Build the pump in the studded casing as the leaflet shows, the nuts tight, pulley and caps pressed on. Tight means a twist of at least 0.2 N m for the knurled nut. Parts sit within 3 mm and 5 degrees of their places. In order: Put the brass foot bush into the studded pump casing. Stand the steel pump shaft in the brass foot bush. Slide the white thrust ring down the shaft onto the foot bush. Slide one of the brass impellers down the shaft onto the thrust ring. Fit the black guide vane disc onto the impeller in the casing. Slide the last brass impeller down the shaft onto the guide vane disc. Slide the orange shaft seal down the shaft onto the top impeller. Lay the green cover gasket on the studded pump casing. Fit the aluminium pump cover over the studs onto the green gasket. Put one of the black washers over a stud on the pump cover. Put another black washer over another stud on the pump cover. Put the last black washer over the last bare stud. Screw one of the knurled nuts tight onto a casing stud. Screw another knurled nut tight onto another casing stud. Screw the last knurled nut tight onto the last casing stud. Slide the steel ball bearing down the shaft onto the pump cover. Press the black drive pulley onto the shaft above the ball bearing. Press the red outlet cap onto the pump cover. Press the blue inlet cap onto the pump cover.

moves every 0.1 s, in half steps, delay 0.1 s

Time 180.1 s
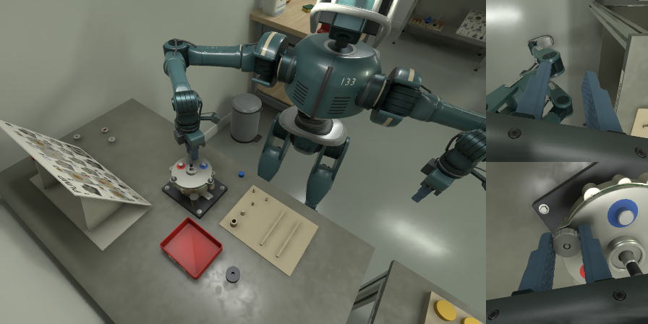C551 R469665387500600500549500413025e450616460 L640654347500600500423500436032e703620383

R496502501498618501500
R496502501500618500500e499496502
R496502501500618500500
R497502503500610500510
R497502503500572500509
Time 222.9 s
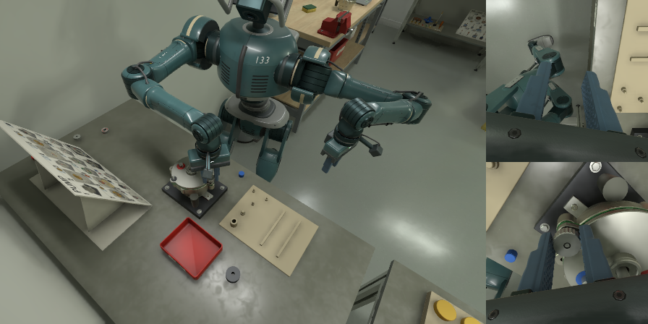C551 R486665363500600500400500491026e430614413 L578653370500600500423500436032e640619407

R500500500498618501500
R500500500498616501500
R500500500499616498500
R500500500499618498500
R500500500499618498500
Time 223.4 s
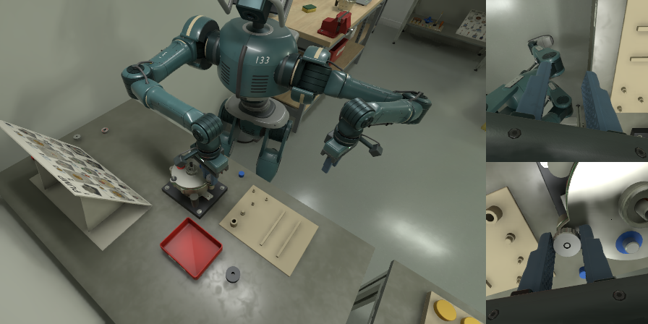C551 R485665363500600500443500583026e430614413 L578653370500600500423500436032e640619407

R500500500498616501500e499508498
R502500499498618501500
R502500499498618501500
R502500499498618499500
R501500498498618499500
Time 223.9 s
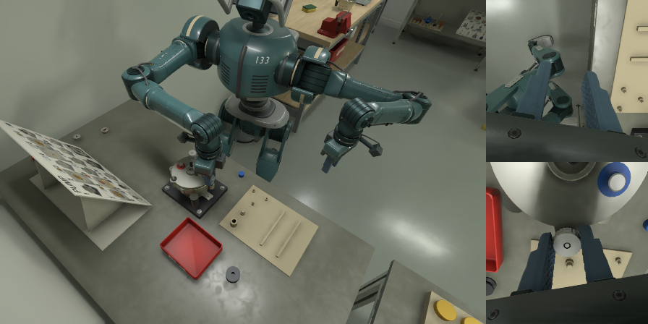C551 R485665363500600501545500589026e430615413 L578653370500600500423500436032e640619407

R499500498498616501500
R499500498498616501500
R499500498498618501500
R499500498498618501500
R499500498498618501500
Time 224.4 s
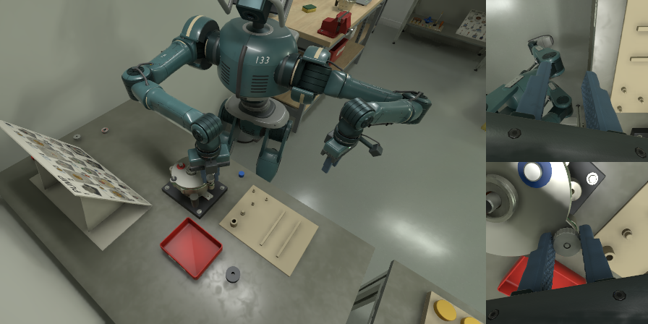C551 R486665363500600500599500516026e430615413 L578653370500600500423500436032e640619407

R499500498500616500500
R499500498500618500500
R499500498500618500500
R499500498498618501500
R499500498498618501500
